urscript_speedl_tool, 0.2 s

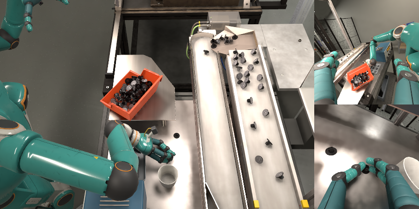R 22 996 474, 81 57 -12, 11 -35 -93, 3, tips 0 -11 146, 12 7 147, -12 11 148. L -381 600 799, 57 7 -82, -78 36 -51, 126, tips 0 75 145, 12 -74 147, -12 -74 147. Camera 1016, -2 82 58, 100 2 0

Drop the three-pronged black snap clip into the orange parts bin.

speedl(in_tool([0.006, 0.003, -0.006, 0.02, 0.01, -0.01]), a=5) # right
rq_move(255) # right
set_thumb([0.000, 0.020, -0.011]) # right
set_index([0.000, -0.002, -0.009]) # right
set_middle([0.000, -0.016, -0.010]) # right
speedl(in_tool([0.000, 0.000, 0.000, 0.00, 0.00, 0.00]), a=5) # left
rq_move(0) # left
set_thumb([0.000, 0.000, 0.000]) # left
set_index([0.000, 0.000, 0.000]) # left
set_middle([0.000, 0.000, 0.000]) # left
